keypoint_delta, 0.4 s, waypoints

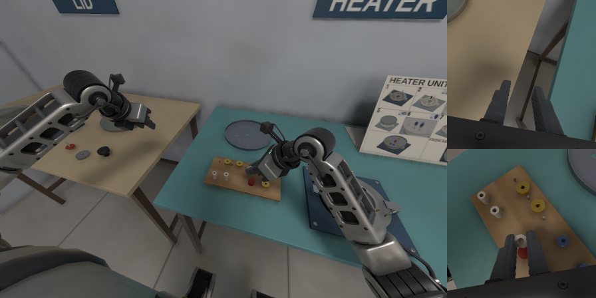R 89 376 297, -45 82 35, 61 0 79, 15. L -266 300 428, 7 82 57, 99 0 -13, 30. Base. Head 17 44. Camera 1255, 0 70 72, 100 0 0

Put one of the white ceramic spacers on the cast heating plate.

R624479482537499548546499521 L500500500 B500500500
